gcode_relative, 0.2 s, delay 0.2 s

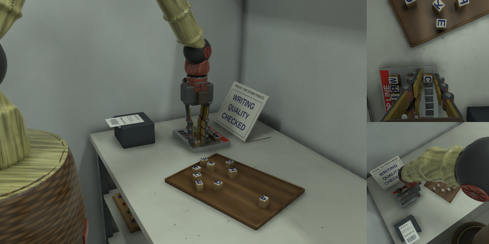R 506 399 43, 0 -1 -100, -96 -29 0, 24. Base. Camera 330 -682 531, 11 92 -37, 99 -13 0

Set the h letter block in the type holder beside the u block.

G91 G1 X7.5 Y-18.9 Z24.1 A0.2 B0.0 C-1.0 S28.2
